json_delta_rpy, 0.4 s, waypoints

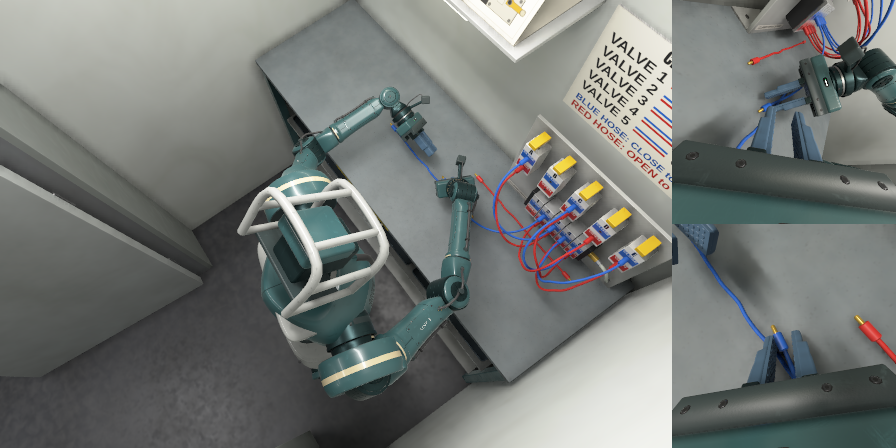R 504 244 24, 14 55 -82, 97 -23 1, 20. L 478 333 101, 32 -86 -41, -61 -51 60, 21. Base. Camera 104 -274 1393, 1 36 -93, 93 -34 -12

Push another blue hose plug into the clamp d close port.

{"right": {"position": {"x": 17.0, "y": 0.3, "z": -2.7}, "rotation": {"roll": 0.1, "pitch": 0.1, "yaw": 0.1}}, "left": {"position": {"x": 0.1, "y": 0.2, "z": 0.0}}, "base": {"forward": -0.1, "left": 0.0, "turn_left": 0.0}}
